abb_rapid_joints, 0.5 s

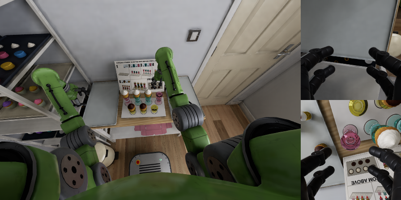R joints -10 2 89 23 51 -138 -15, 566 -121 237, 9 -2 -100, 24 97 0, 59, tips 19 -38 147, 18 37 147, -18 38 147, -18 -38 147. L joints 29 -7 79 50 63 -144 30, 509 406 229, 21 0 -98, -98 0 -21, 57, tips 18 36 147, 18 -36 147, -18 -36 147, -18 36 147. Torso joints 727. Base. Camera 103 -6 781, 54 -5 -84, -9 -100 0
T_ROB_R: MoveAbsJ [-9.9,1.7,88.7,22.6,50.5,-138.0,-14.7], vmax, fine, tool0;
T_ROB_R: g_MoveTo 59.5;
T_ROB_R: Set_thumb [18.6,-38.0,146.5];
T_ROB_R: Set_index [18.4,37.4,146.8];
T_ROB_R: Set_middle [-18.4,37.7,146.6];
T_ROB_R: Set_ring [-18.4,-37.9,147.0];
T_ROB_L: MoveAbsJ [29.2,-7.1,78.9,49.6,63.3,-143.9,30.3], vmax, fine, tool0;
T_ROB_L: g_MoveTo 56.6;
T_ROB_L: Set_thumb [18.2,36.3,146.9];
T_ROB_L: Set_index [18.4,-36.3,146.7];
T_ROB_L: Set_middle [-18.4,-35.7,146.8];
T_ROB_L: Set_ring [-18.4,36.5,146.9];
Set_torso [727.1];
Set_base [0.0,0.0,0.0];

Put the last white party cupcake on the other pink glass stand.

T_ROB_R: MoveAbsJ [2.4,-5.2,94.2,23.1,49.7,-137.6,-10.4], vmax, fine, tool0;
T_ROB_R: g_MoveTo 59.9;
T_ROB_R: Set_thumb [18.6,-38.2,146.5];
T_ROB_R: Set_index [18.4,37.8,146.8];
T_ROB_R: Set_middle [-18.4,38.1,146.6];
T_ROB_R: Set_ring [-18.4,-38.3,147.0];
T_ROB_L: Set_index [18.4,-36.9,146.2];
T_ROB_L: Set_middle [-18.4,-35.9,147.1];
T_ROB_L: Set_ring [-18.4,37.1,146.7];
Set_base [-0.2,0.0,0.0];
